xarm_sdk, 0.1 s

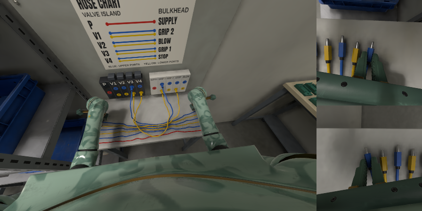R 424 -320 15, 9 -36 -93, -97 -25 0, 11. L 416 324 15, 7 37 -93, 98 -19 0, 11. Base. Camera 99 -8 635, 53 -6 -84, -12 -99 0
right.set_servo_cartesian([423.6, -319.8, 14.9, -180.0, -21.9, -75.4])
right.set_gripper_position(86)
left.set_servo_cartesian([415.9, 323.7, 14.9, -180.0, -22.2, 78.8])
left.set_gripper_position(86)
base.move(0.0, 0.0, 0.0)

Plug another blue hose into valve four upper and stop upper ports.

right.set_servo_cartesian([424.0, -319.4, 19.0, -180.3, -21.8, -75.4])
right.set_gripper_position(3)
left.set_servo_cartesian([416.0, 323.2, 18.5, -179.9, -22.2, 78.5])
left.set_gripper_position(0)
base.move(-0.1, 0.0, 0.0)
